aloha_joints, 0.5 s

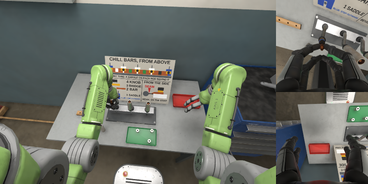R joints 15 -31 94 53 113 156 8, 439 -291 1042, 0 0 -100, 0 100 0, 126, tips 18 -74 147, 18 74 147, -18 74 147, -18 -74 147. L joints -1 -31 89 48 129 135 -123, 460 193 979, -1 0 -100, 29 -96 0, 7, tips 19 11 145, 18 -12 145, -18 -4 146, -18 4 146. Torso joints 796. Base. Head 5 55. Camera 105 6 1632, 57 5 -82, 9 -100 0
[-0.014, -0.535, 1.558, 0.829, 2.255, 2.364, -2.148, 0.05, 0.019, 0.011, 0.145, 0.018, -0.012, 0.145, -0.018, -0.004, 0.146, -0.018, 0.004, 0.146, 0.256, -0.545, 1.641, 0.925, 1.970, 2.724, 0.144, 1.00, 0.018, -0.074, 0.147, 0.018, 0.074, 0.147, -0.018, 0.074, 0.147, -0.018, -0.074, 0.147, 0.796, 0.000, 0.000, 0.000, 0.087, 0.960]

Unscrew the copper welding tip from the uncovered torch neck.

[-0.029, -0.498, 1.491, 0.887, 2.222, 2.411, -1.819, 0.00, 0.019, -0.006, 0.137, 0.018, 0.015, 0.131, -0.018, 0.025, 0.127, -0.018, -0.026, 0.127, 0.257, -0.546, 1.642, 0.926, 1.970, 2.724, 0.143, 1.00, 0.018, -0.074, 0.147, 0.018, 0.074, 0.147, -0.018, 0.074, 0.147, -0.018, -0.074, 0.147, 0.796, 0.000, 0.000, 0.000, 0.089, 0.960]
